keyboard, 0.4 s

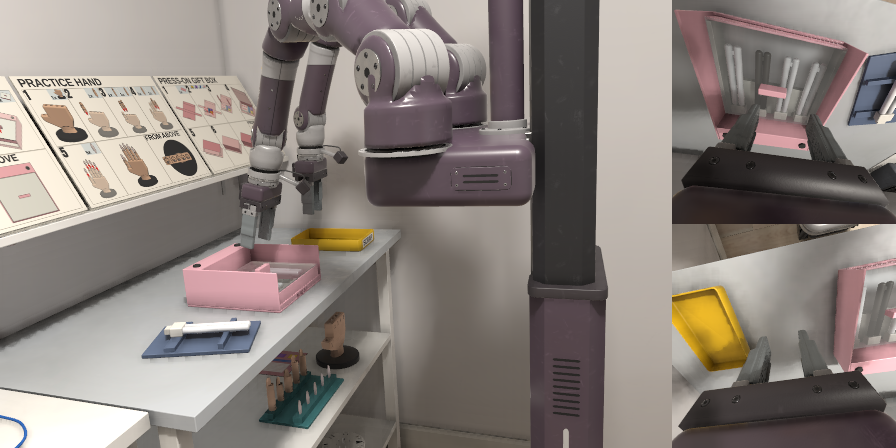R -81 277 1461, -6 100 2, -36 0 -93, 40. L -195 290 1231, -23 97 8, -36 -1 -93, 66. Base. Camera 425, -2 22 98, 100 8 0

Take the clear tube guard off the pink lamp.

R> a3 f5 w8 L> d8 f23 w18 i1
